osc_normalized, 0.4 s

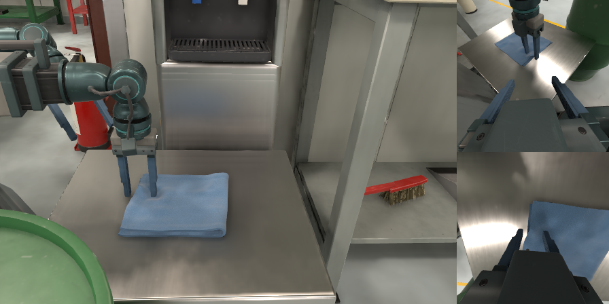R 382 -442 448, 0 0 -100, 71 -71 -1, 42. L 381 -274 532, 0 -76 -64, -100 0 0, 80. Camera 56 -971 909, 64 57 -52, 68 -74 3

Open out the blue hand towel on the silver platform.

[0.004, -0.004, 0.011, 0.084, 0.083, -0.001, -0.05, 0.000, 0.000, 0.000, 0.000, 0.000, 0.000, -1.00]
